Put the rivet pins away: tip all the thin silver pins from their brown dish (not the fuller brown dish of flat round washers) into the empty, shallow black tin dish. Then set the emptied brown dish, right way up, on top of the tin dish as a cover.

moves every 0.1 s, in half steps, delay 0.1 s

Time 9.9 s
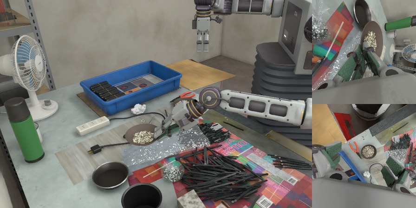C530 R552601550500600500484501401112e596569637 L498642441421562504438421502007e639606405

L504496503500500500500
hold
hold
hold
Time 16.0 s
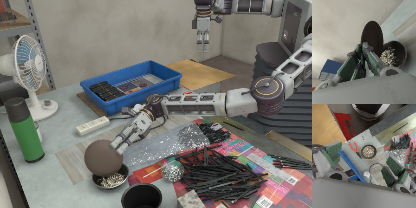C530 R552601550500600500484500401112e595569637 L462641422443524422443557559006e591609441

L508492498531484520500
L510492497531484520500
L509496500530486518500
L509498500530486518500
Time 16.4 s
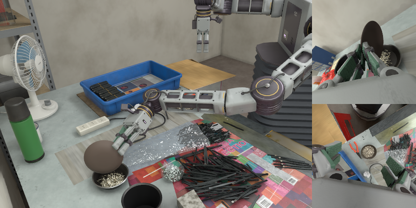C530 R552601550500600500484500401112e595569637 L464641421447534422430534563006e592609442

L509500500530486518500
L510500502531484520500
L512502501531484520500
L510502502532486517500
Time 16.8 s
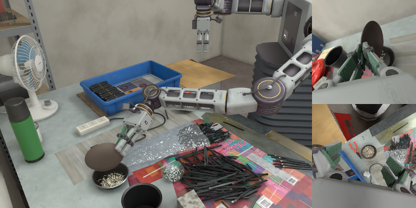C530 R552601550500600500484500401112e595569637 L465642421450545426420509559006e592610441

L509506500532486517500
L508506503531486520500
L508508503531486520500
L508510503530484518500
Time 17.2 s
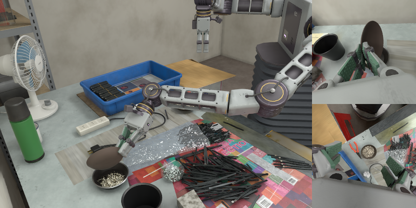C530 R552601550500600500484500401112e595569637 L466645421451555432415485550006e594612440

L510512502530484518500
L509512504530486518500
L506510503531486520500
L506512503531486520500
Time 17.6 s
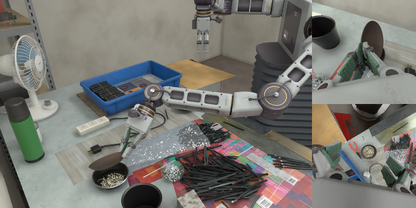C530 R552601550500600500484500401112e595569637 L467648422450562440413464535006e596614439

L506514503532486517500
L506516503532486517500
L505516506531486520500e508508498
L505520506531484520500
